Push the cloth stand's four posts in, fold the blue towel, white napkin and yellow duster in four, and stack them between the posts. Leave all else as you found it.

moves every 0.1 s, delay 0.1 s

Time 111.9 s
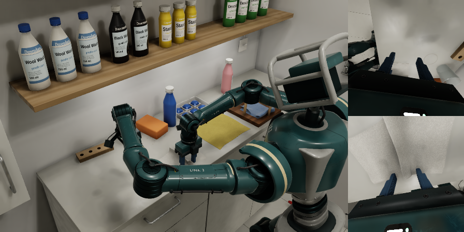C533 R516727498500600500576500564048e582655533 L463697475509599506440500580057e485648401

R501505500500500499490
R501505501500500499490
R501505500500500499490
R502502500500500499490
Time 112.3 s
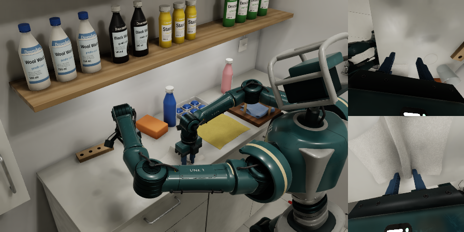C533 R516727498499600500576501564031e582655533 L463697475509599506440500580057e485648401

R502498500500500499490
R501492501500500499490
R500486500
R497480503500500500524
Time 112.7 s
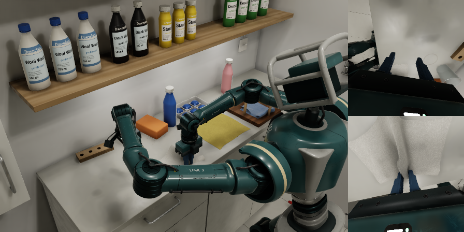C533 R517725498500600500576500565012e582654533 L463697475509599506440501580057e485648401

R493475508
R488472514500500500536
R484470518
R485475518500500499525
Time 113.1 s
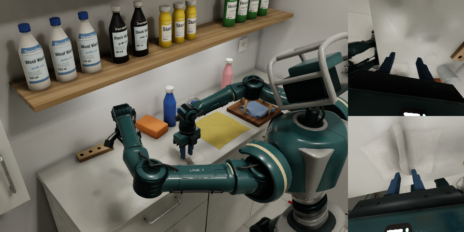C533 R514715501500600500576500565035e582650533 L463697475509599506440501580057e485648401

R489481514
R493490508500500500500
R497496503
hold
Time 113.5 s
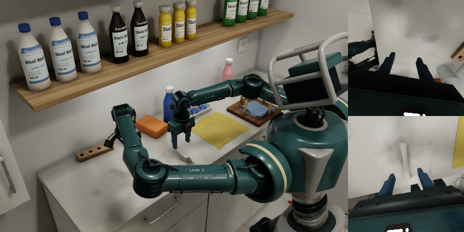C533 R509707507501600499576500565060e581647530 L463697475509599506440501580057e485648401

R500500500
hold
R500505500501501501500
R500512500504502503500
R500520500505503504500
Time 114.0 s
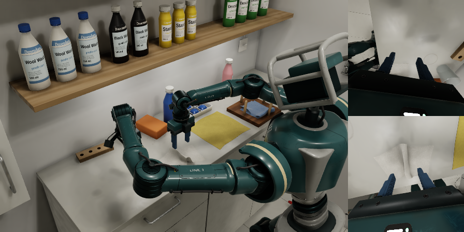C533 R509707507500600500577500564060e581648530 L463697475509599506440501580057e485648401

R500526501505504504500
R499527501504503503500
R499524502
R499520501
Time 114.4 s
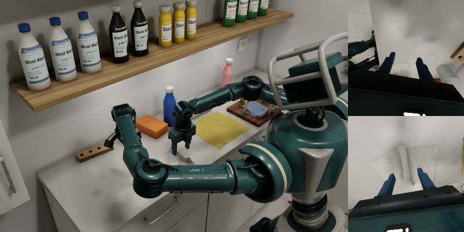C533 R508719508495600508580499560060e581652531 L463697475509599506440501580057e485648401

R499516501
R499511501
R499505501
hold
